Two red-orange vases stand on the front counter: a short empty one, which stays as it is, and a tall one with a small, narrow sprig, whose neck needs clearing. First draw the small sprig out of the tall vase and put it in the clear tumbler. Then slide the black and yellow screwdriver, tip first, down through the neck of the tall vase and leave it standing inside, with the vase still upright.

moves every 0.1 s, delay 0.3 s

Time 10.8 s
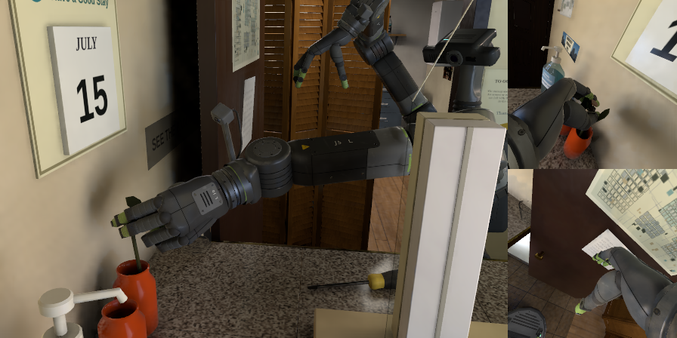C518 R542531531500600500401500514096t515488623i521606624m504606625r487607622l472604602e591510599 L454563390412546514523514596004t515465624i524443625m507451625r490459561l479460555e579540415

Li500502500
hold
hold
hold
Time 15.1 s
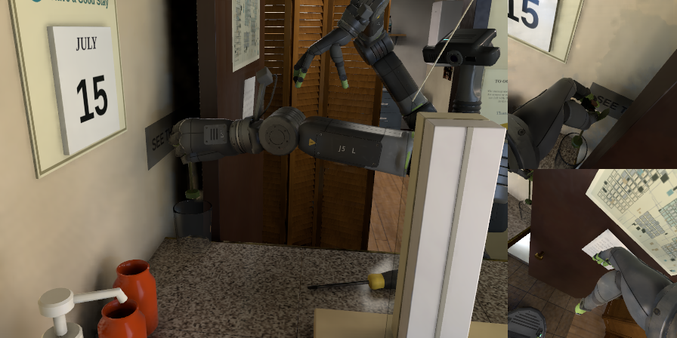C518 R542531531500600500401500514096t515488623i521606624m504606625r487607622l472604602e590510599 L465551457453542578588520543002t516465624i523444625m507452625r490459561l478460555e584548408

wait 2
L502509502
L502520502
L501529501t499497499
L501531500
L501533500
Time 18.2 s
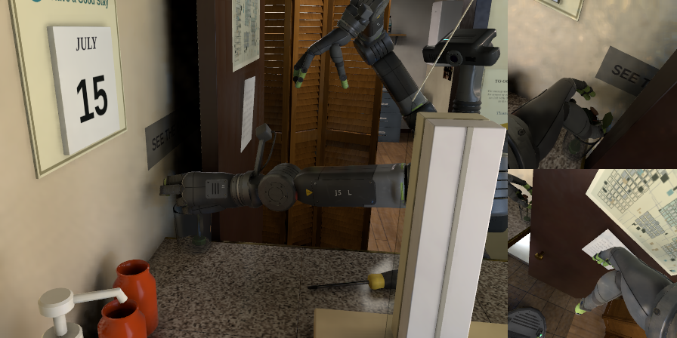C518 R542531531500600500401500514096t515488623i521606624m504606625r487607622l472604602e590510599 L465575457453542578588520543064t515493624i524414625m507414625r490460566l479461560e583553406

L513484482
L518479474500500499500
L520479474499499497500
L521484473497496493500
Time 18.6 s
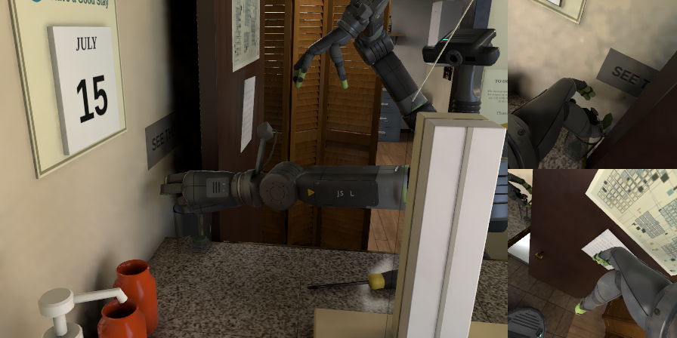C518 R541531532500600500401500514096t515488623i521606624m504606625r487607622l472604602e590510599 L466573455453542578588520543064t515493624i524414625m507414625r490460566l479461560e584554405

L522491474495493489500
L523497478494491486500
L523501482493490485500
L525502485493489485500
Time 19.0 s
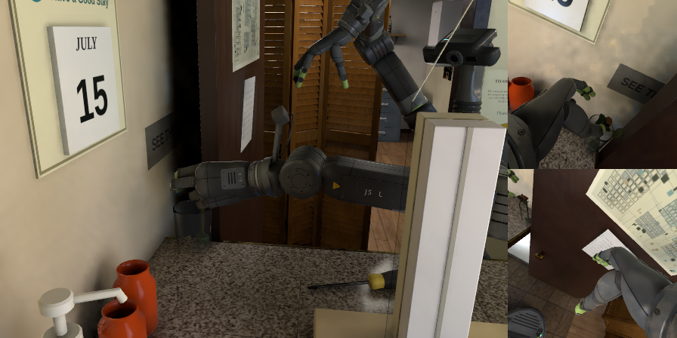C518 R542531531500600500401500514096t515488623i521606624m504606625r487607622l472604602e590510599 L475567441453549573587513547064t515493624i523414625m507414625r490460566l479461560e595559399

L528503488492489485500
L530503491492489485500
L531503494492488485500
L532503496492487486500
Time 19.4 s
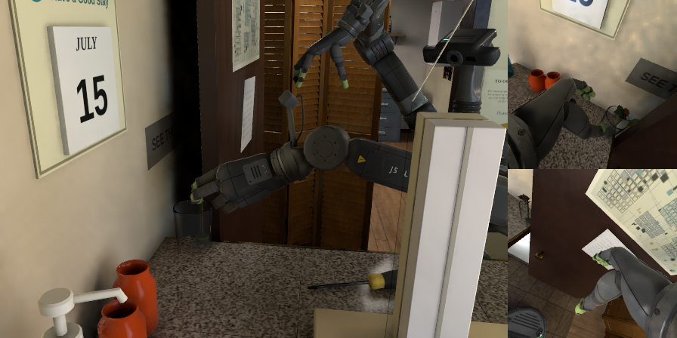C518 R542531531500600500401500514096t515488623i521606624m504606625r487607622l472604602e590510599 L484568435454563563582502557064t515493624i523414625m507414625r490460566l479461560e599559397

L534504498492488486500
L536506500492488486500
L537507501492487486500
L538508502492486487500
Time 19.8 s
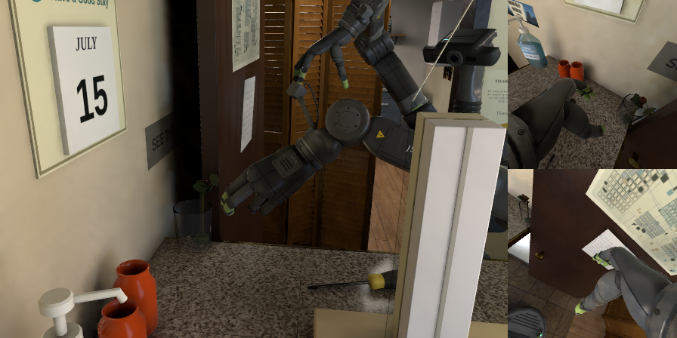C518 R542531531500600500401500514096t515488623i521606624m504606625r487607622l472604602e590510599 L497570431458577548570494571064t515493624i523414625m507414625r490460566l479461560e603560396

L539508503493487487500t500501500i500499500m500499500e500498501
L540509503493486487500e500497501
L540510503493486487500e500496501
L540511503493486487500i500499500
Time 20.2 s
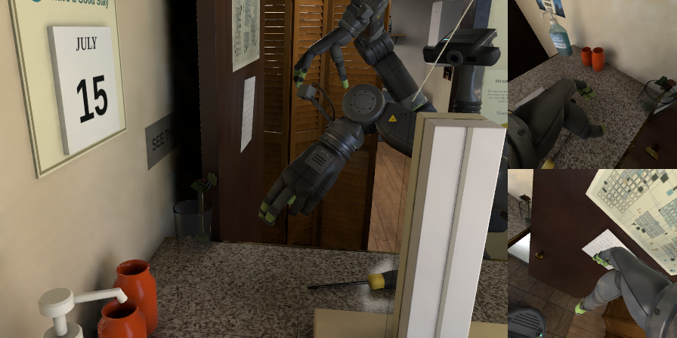C518 R542531531500600500401500514096t515488623i521606624m504606625r487607622l472604602e590510599 L515574430466589530552491585064t515493624i523414625m507414625r490460566l479461560e605559396

L539513503493486487500m500499500
L538515502494485488500e502491502
L537515500494485488500t500501500i500499500m500498500e509481503
L538517497495485488500e518473504
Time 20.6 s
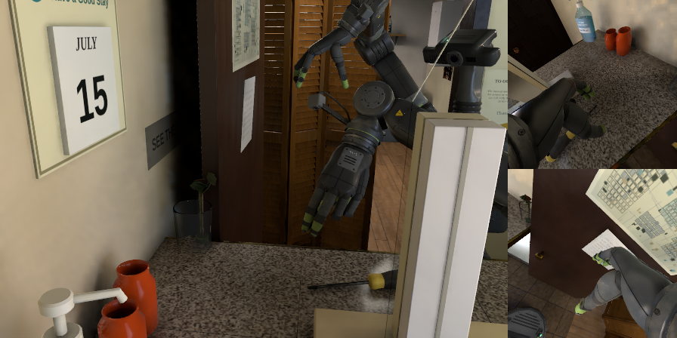C518 R542531531500600500401500514096t515488623i521606624m504606625r487607622l472604602e591510599 L529579429476595517534492593065t515493624i524413625m507413625r490460566l479461560e605558396

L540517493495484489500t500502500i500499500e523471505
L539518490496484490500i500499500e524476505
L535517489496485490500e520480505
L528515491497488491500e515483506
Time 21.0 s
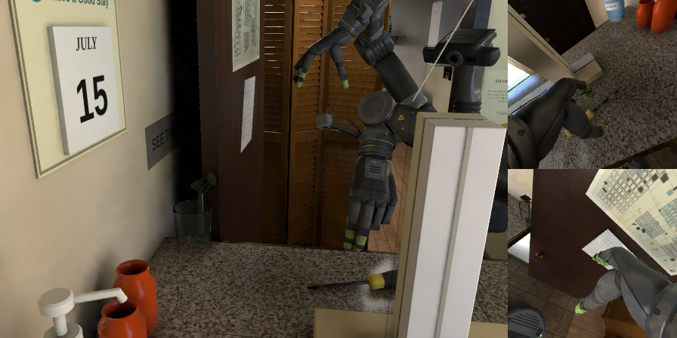C518 R542531531500600500401500514096t515488623i521606624m504606625r487607622l472604602e590510599 L547587427489599505510496599068t515494624i524412625m507412625r490460566l479461560e611549398

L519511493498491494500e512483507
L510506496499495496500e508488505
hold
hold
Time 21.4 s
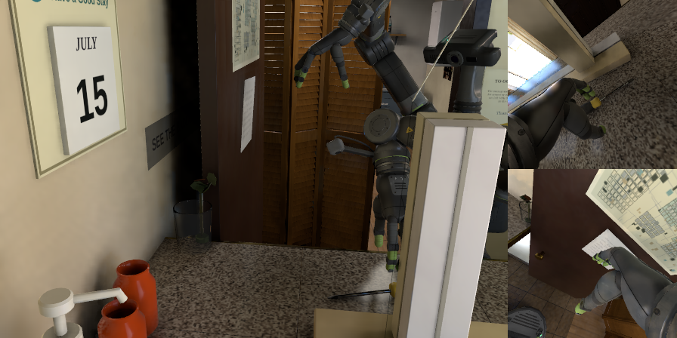C518 R542531531500600500401500514096t515488623i521606624m504606625r487607622l472604602e590510599 L559593423499600500493500600069t515495624i524411625m507411625r490460566l479461560e617543399

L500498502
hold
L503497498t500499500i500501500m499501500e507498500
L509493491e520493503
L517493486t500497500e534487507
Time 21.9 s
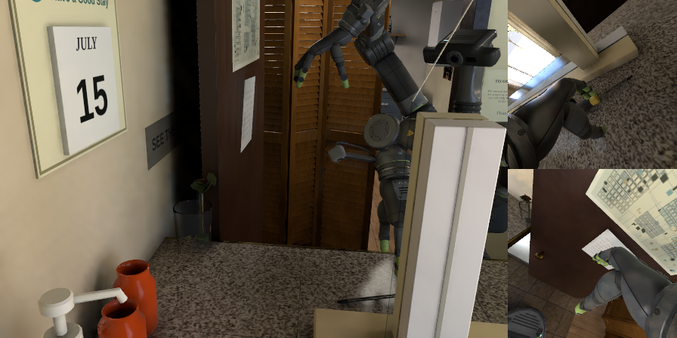C518 R542531531500600500401500514096t515488623i521606624m504606625r487607622l472604602e591510599 L561594422502600500490501600069t515495624i524411625m507411625r490460566l479461560e619540401

L524498483500500499500t500498500i500502500m500501500e542481513
L525504484500500498500i500499500e539479517
L519509488500500498500t500494500i500502500m500503500r500500499l500500499e528481517
L511513493500500498500t500498500m500502500r500499500l501500500e515487512
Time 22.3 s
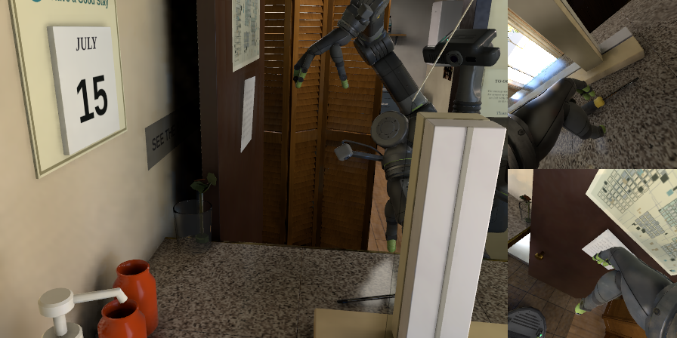C518 R542531531500600500401500514096t515488623i521606624m504606625r487607622l472604602e590510599 L564592419502600500490501600067t515494624i524412625m506412625r490460566l479461560e626537402

L504516497t500496500e503495504
L500517500t500501500i500502500m500501500r500500501
L499517501
L500513501
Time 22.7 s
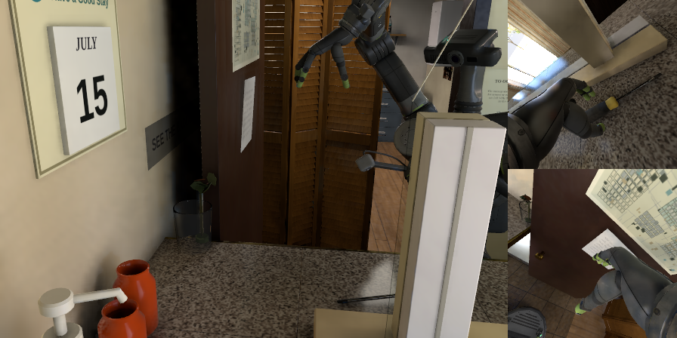C518 R543531531500600500401500514096t515488623i521606624m504606625r487607622l472604602e591510599 L573597413504600500490500600061t515490624i523414625m506414625r490460566l479461559e638530408

L500506501
L500501502
hold
hold
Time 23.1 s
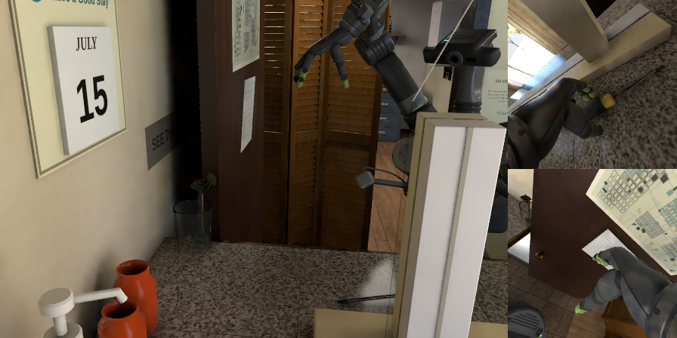C518 R542531531500600500401500514096t515488623i521606624m504606625r487607622l472604602e590510599 L573603413505600500490500600060t515490624i523415625m506415625r490460566l479461560e636531407

hold
hold
L498499501
L497499501
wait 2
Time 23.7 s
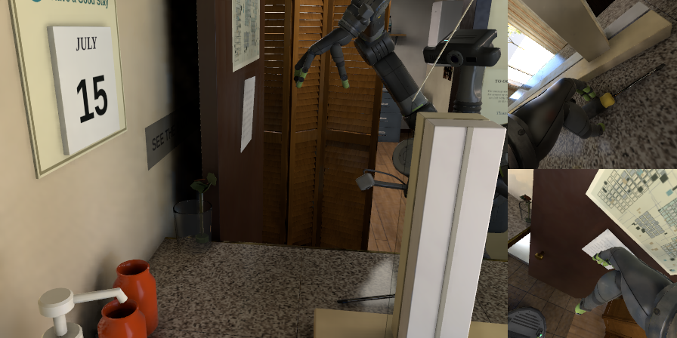C518 R542531531500600500401500514096t515488623i521606624m504606625r487607622l472604602e590510599 L573603413505600500490501600060t515490624i523415625m506415625r490460566l479461560e636531407

hold
Lt500495500i500504500m500504500
Lt500494500i500505500m500505500
Li500505500
Lt500496500i500505500m500505500
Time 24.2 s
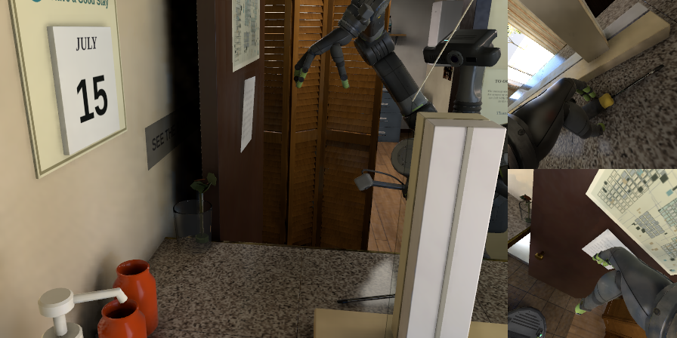C518 R542531531500600500401500514096t515488623i521606624m504606625r487607622l472604602e590510599 L572603413505600500490501600060t515490624i523415625m506415625r490460566l479461560e635531407

Lt500496500i500505500m500505500
Li500505500m500505500
Lt500496500i500505500m500505500
Li500505500m500505500
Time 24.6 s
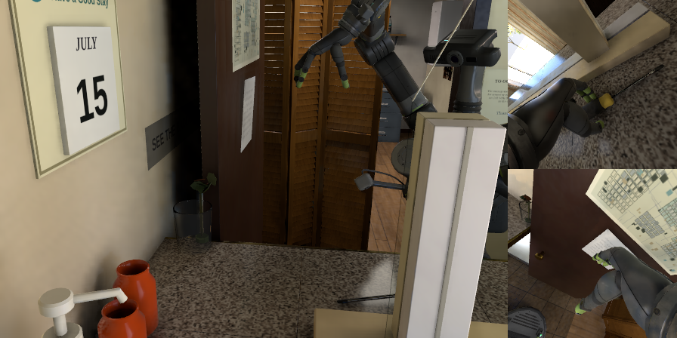C518 R542531531500600500401500514096t515488623i521606624m504606625r487607622l472604602e590510599 L572603413505600500490501600048t515484624i523422626m506421625r490460566l479461560e635531407

Lt499497500i500505500m500505500
Lt499497500i500505500m500505500
Lt500497500i500505500m500505500
Lt500497500i500506500m500505500
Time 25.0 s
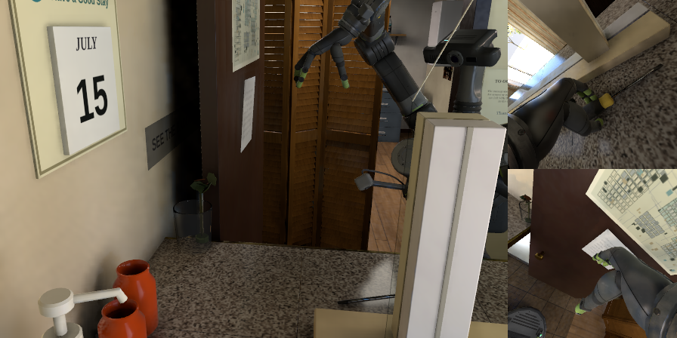C518 R542531531500600500401500514096t515488623i521606624m504606625r487607622l472604602e590510599 L573603413505600500490501600038t516480624i523428626m506428625r490460566l479461560e635531407

Lt500496500i500506500m500505500
Lt500501500i500501500m500505500
Lt500498500i500503499m500501500
Lt501483496i499509497m500506497r500500498l500500498
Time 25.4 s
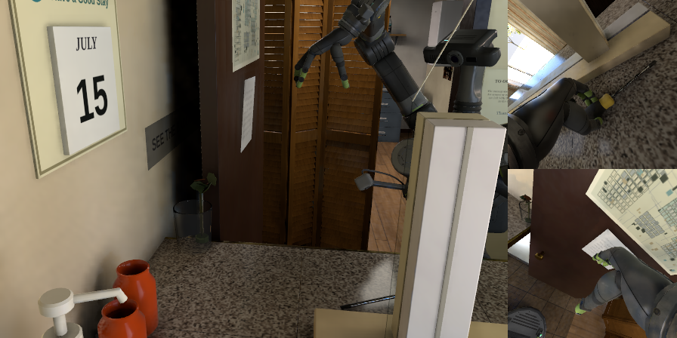C518 R542531531500600500401500514096t515488623i521606624m504606625r487607622l472604602e590510599 L573603413505600500490501600030t515478624i524433626m506433625r490460566l479461560e635531407

Lt503470491i498515495m500511495r500500497
Lt503464487i497518494m500515493l500500497
Lr500500497
Li498519493m499516493r500500497l501499497
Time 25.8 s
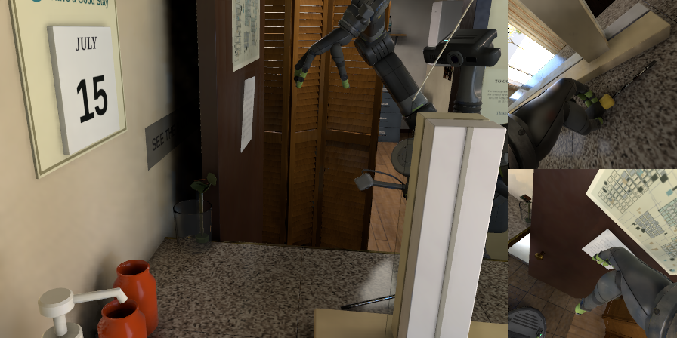C518 R542531531500600500401500514096t515488623i521606624m504606625r487607622l472604602e590510599 L573603413505600500490501600027t515477624i524435625m506436625r490460565l479461559e635531407

L499496501t504466487
L499487501r500500497l501499498
L499477501i497518494l500500498
L499472502r500499497l500500498
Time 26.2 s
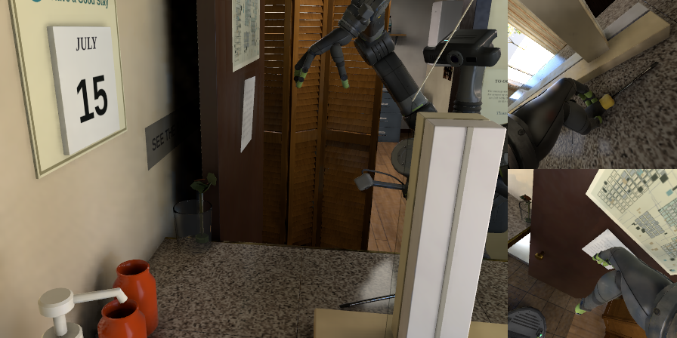C518 R542531531500600500401500514096t515488623i521606624m504606625r487607622l472604602e590510599 L573603413505600500490501600025t515475624i524436625m507436625r490460562l479460556e635531407

L500472502
L500477501r500499498l500499498
L499484501
hold
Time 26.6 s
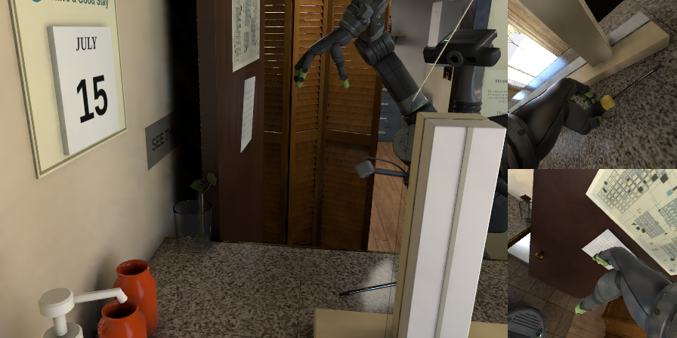C518 R542531531500600500401500514096t515488623i521606624m504606625r487607622l472604602e591510599 L572594413504600500490501600025t514476624i525436625m507436625r490460559l479460553e639528409

Lt505466487r500499499l500499499
hold
hold
L492496499498503498500t506466487r499499499
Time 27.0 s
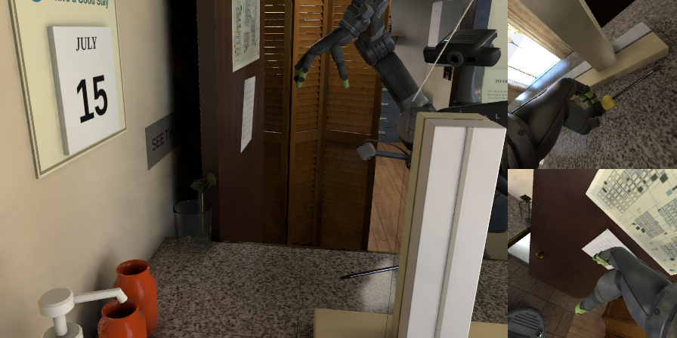C518 R542531531500600500401500514096t515488623i521606624m504606625r487607622l472604602e590510599 L572589413505600500490501600025t514476624i525436626m507436625r490459557l479459552e640527410

L484493496495508496500
L476491494492512494500
L472490494490513494500
L470488494490514494500
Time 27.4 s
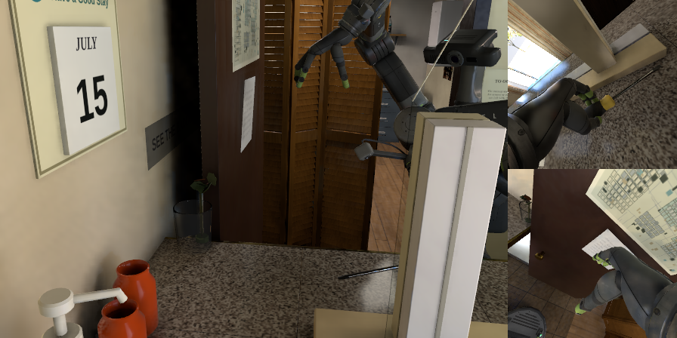C518 R542531531500600500401500514096t515488623i521606624m504606625r487607622l472604602e590510599 L571589412506600498493502600025t515476624i525436626m507436625r490458556l478458551e639527410

L470486495490515493500
L470485495490515493500
L470484495489515494500
L470485494489515495500
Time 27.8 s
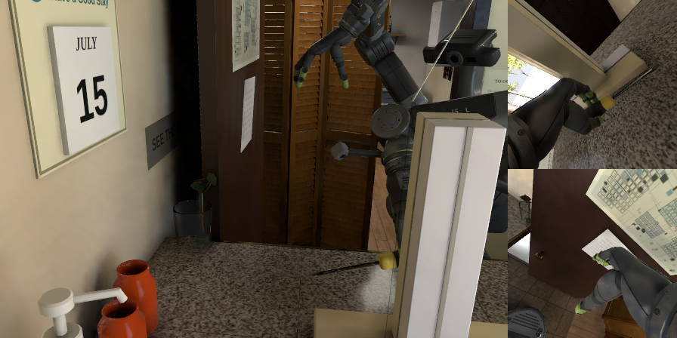C518 R542531531500600500401500514096t515488623i521606624m504606625r487607622l472604602e591510599 L560584408514598483513515598025t516476624i525436626m507436625r490458556l478458551e628524411

L470485495489515495500
L469484495489515494500
L469482496489515494500
L468482497489515494500e485501501
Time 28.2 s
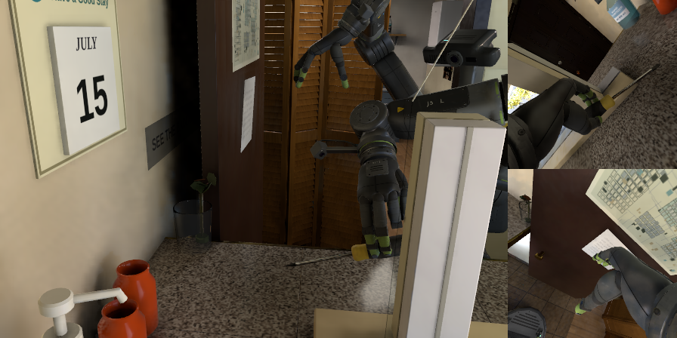C518 R542531531500600500401500514096t515488623i521606624m504606625r487607622l472604602e591510599 L546578404518591463538528588025t516476624i525436626m507436625r490458556l478458551e617520415

L469482498489515495500e485504498
L469483497489515495500e486505497
L469482498489515495500e487507496
L469482499489515495500e489506498
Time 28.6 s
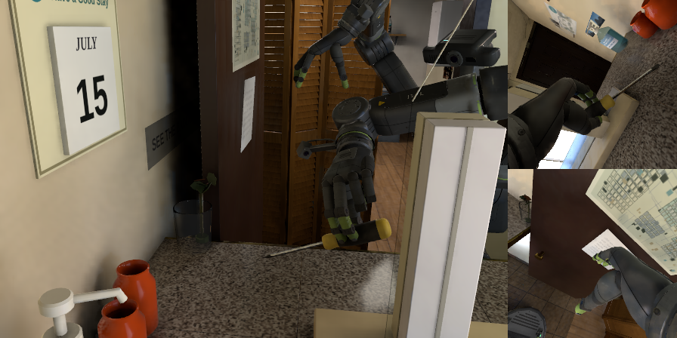C518 R542531531500600500401500514096t515488623i521606624m504606625r487607622l472604602e591510599 L534571402517584448556535575025t516476624i525436626m507436625r490458556l478458551e612518417

L470481499489515495500e491500503
L469480499488515495500e491500503
L468481499488515495500e490506497
L469483499488515495500t505465486i496519493r500499500e491507496
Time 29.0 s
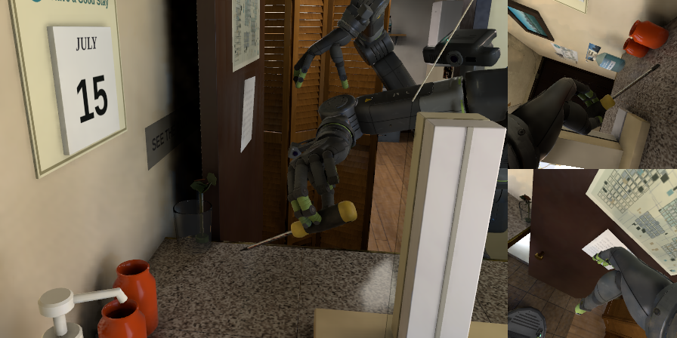C518 R542531531500600500401500514096t515488623i521606624m504606625r487607622l472604602e590510599 L521564400510574433573540556025t516476624i525436626m507436625r490458556l478458551e606520416

L470483498489515495500
L471483500489515495500
L471483501488515496500
L470483500488515496500
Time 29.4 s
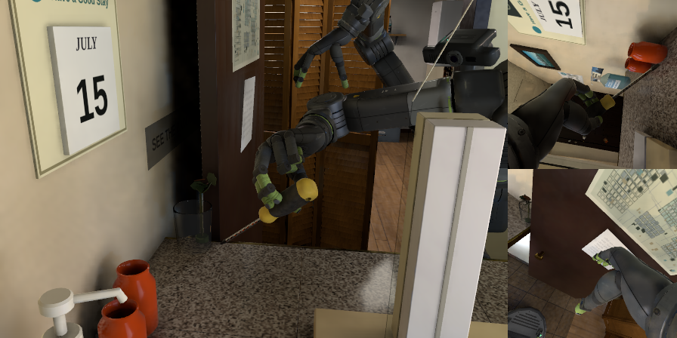C518 R542531531500600500401500514096t515488623i521606624m504606625r487607622l472604602e591510599 L508557399500561421585541532025t516476624i524436626m506436625r490457556l478458551e601521417

L469484498488515495500
L470486498488515495500
L471487499488515495500e492506498
L472488499487515496500e492511494
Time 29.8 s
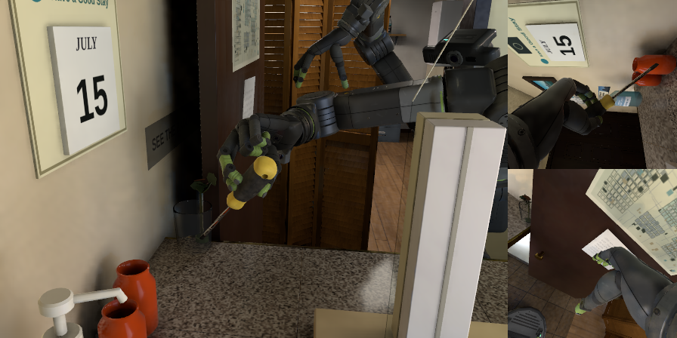C518 R542531531500600500401500514096t515488623i521606624m504606625r487607622l472604602e590510599 L495550398487548413592538507025t516475624i524436626m506436625r490457556l478458551e598521418

L472488499487515496500e491510495
L473489499488514495500
L473489499488514495500
L473491499487514495500
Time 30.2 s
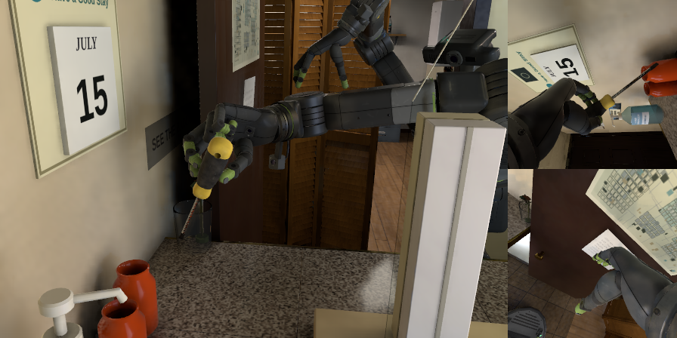C518 R542531531500600500401500514096t515488623i521606624m504606625r487607622l472604602e590510599 L482545397472533410594530482025t516475624i524436626m506436625r490457556l478458551e594523418

L474492498487514495500
L474493497487514495500
L475494497487514495500
L478495497488513495500
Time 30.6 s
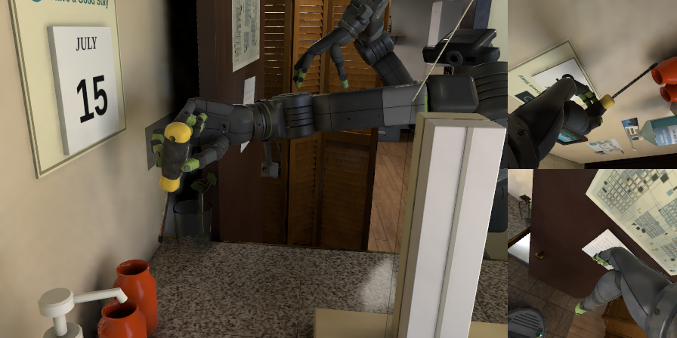C518 R542531531500600500401500514096t515488623i521606624m504606625r487607622l472604602e590510599 L470541396457520412590517460025t516475624i524436626m506436625r490457556l478458551e590524419

L481496498489512496500
L485498499491510497500t503466487m499515494
L490499500493507498500
L496498501496504499500
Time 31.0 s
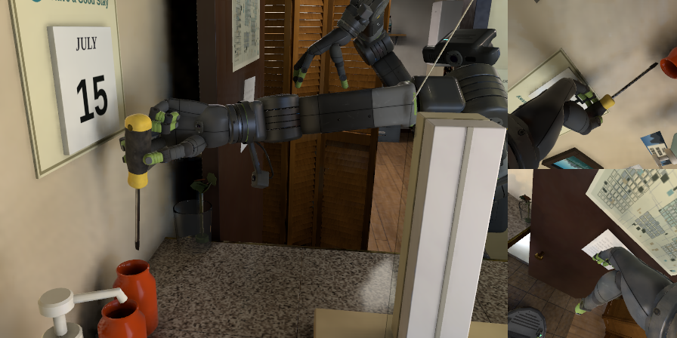C518 R542531531500600500401500514096t515488623i521606624m504606625r487607622l472604602e590510599 L458539395441507420581500441025t517475624i524436626m506436625r490457556l478458551e583526422

L500498501
hold
hold
hold
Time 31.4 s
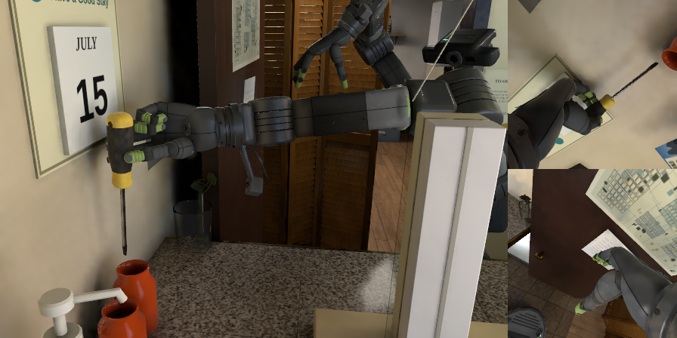C518 R542531531500600500401500514096t515488623i521606624m504606625r487607622l472604602e590510599 L454539395436503423576495436025t516475624i524436626m506436625r490457556l478458551e581527423

hold
hold
L503497501
hold
Lt502465486i497519493
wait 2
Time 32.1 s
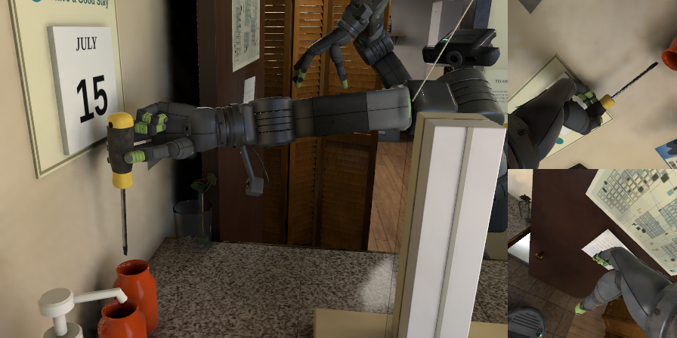C518 R542531531500600500401500514096t515488623i521606624m504606625r487607622l472604602e590510599 L455539394436504423576495436025t516476624i524436626m506436625r490457556l478458551e581527423

L503499501497500498500
L504501501495500497500
L505504502495500497500
L504509502496500498500
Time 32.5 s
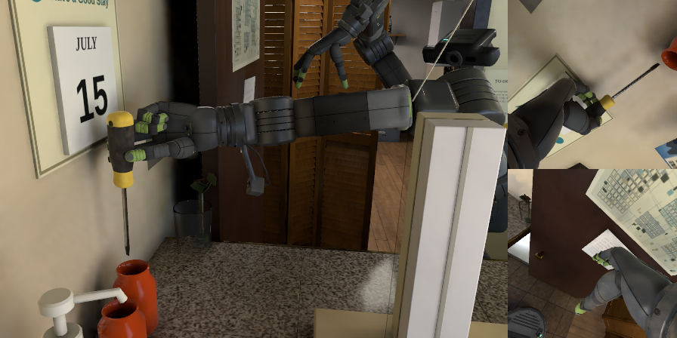C518 R542531531500600500401500514096t515488623i521606624m504606625r487607622l472604602e590510599 L455539394436504423576495436025t515475624i524436626m506436625r490457556l478458551e582527423

L503519500
L501527499499500499500
L501532499
L501533500
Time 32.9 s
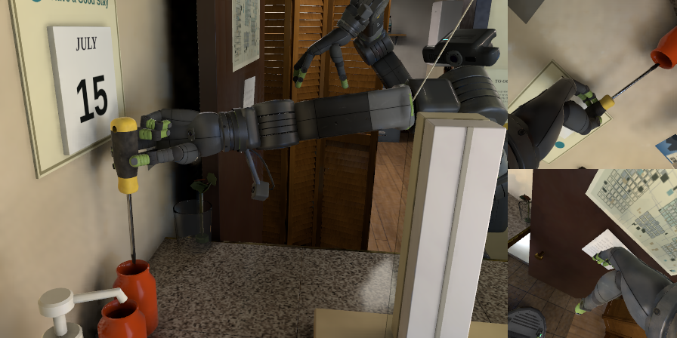C518 R542531531500600500401500514096t515488623i521606624m504606625r487607622l472604602e590510599 L456542395436501423576488436025t515475624i524436626m506436625r490457556l478458551e582526423

L501533502
L501530502
L501523503
L502517501
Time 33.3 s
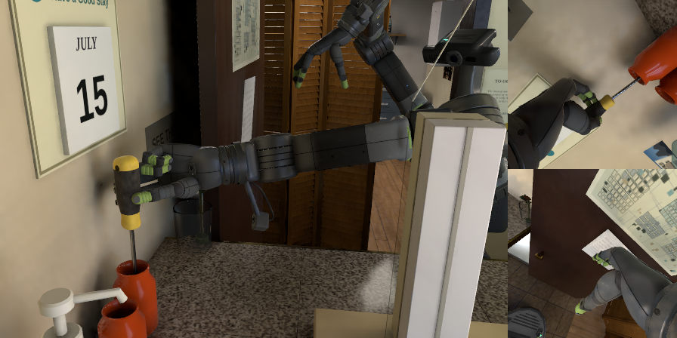C518 R542531531500600500401500514096t515488623i521606624m504606625r487607622l472604602e590510599 L456556394436501423576487436025t515475624i524436626m506436625r490457556l478458551e582535416

L502512501
L502510500
hold
hold
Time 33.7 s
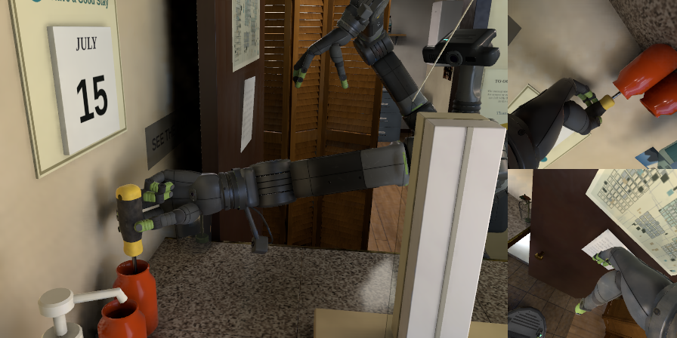C518 R542531531500600500401500514096t515488623i521606624m504606625r487607622l472604602e591510599 L456566394436501423576487436025t515475624i524436626m506436625r490457556l478458551e581544411

hold
Lt502473491i498514495m500512495
Lt501491498i499505499m500504499
Lt500501500i500499500m500499500
Lt500501500i500499500
Lt500501500i500498500m500498500
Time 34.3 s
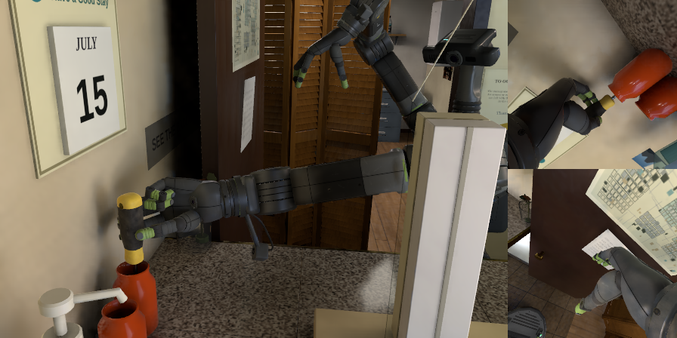C518 R542531531500600500401500514096t515488623i521606624m504606625r487607622l472604602e591510599 L456568394436501423576487436025t515476624i524436626m506436625r490457556l478458551e581545410

Lt500501500i500498500m500498500
Lt500504500i500494500m500494500r500501501l500501501
Lt500509500i500489500m500489500r500500503
Lt500512500i500485500m500485500r500502506l501502505
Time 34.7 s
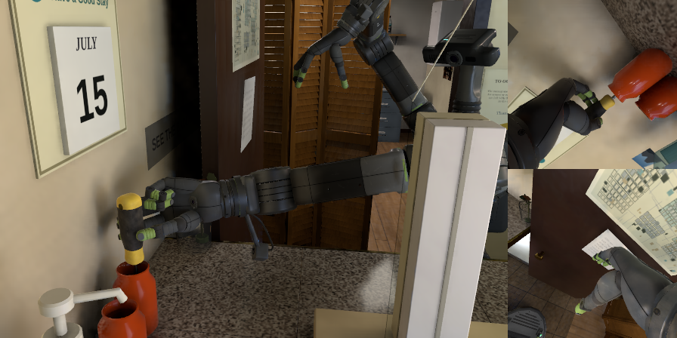C518 R542531531500600500401500514096t515488623i521606624m504606625r487607622l472604602e590510599 L456568394436501423576487436030t515478624i524433626m506433626r490457556l478458551e581545410

Lt500514500i500483500m500483500r500501503l500501503
L501499501t500513500i500485500m500485500r500503504l501501506
Lr500501505
Ll501501504
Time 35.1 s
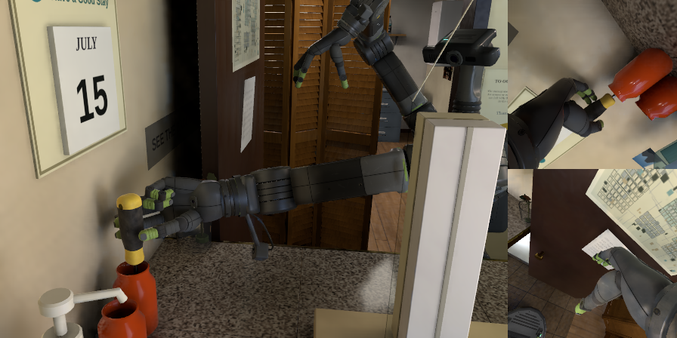C518 R542531531500600500401500514096t515488623i521606624m504606625r487607622l472604602e590510599 L456568394436501423576487436048t515486624i524423626m506423626r490458559l478459553e581545410

Lr500500502l500500502
L503499503r500500501
L508498510
L513496518
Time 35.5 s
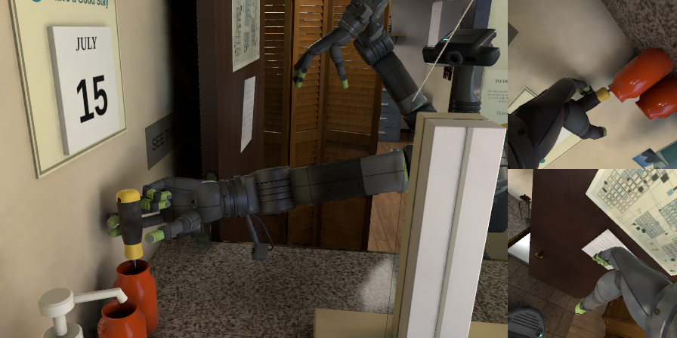C518 R542531531500600500401500514096t515488623i521606624m504606625r487607622l472604602e590510599 L456568394436501423576487436075t515498624i524408626m506409626r490460565l479461559e581545410

L519494524
L522494527
L523495528
L521495527
